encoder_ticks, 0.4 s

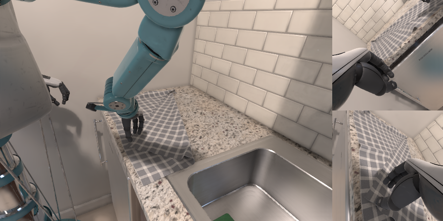R joints -2 91 -66 131 -25 -42 108, 224 -367 957, 0 0 -100, 100 3 0, 34, tips 15 22 124, 21 71 125, 4 71 125. L joints 1 26 -43 123 16 -56 3, 308 31 976, 12 -13 -98, -66 73 -18, 10, tips 15 -34 124, 21 -59 125, 4 -60 125. Torso joints 491. Camera -243 -619 1324, 85 25 -46, 30 -95 5
2024,3083,1298,3536,1758,1572,3281,34,15,22,124,21,71,125,4,71,125,2054,2339,1554,3449,2225,1406,2088,10,15,-34,124,21,-59,125,4,-60,125,491

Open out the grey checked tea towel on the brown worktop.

2025,3075,1299,3528,1757,1577,3275,34,15,22,124,21,71,125,4,72,125,2055,2339,1554,3449,2225,1406,2088,10,15,-34,124,21,-59,125,4,-60,125,491
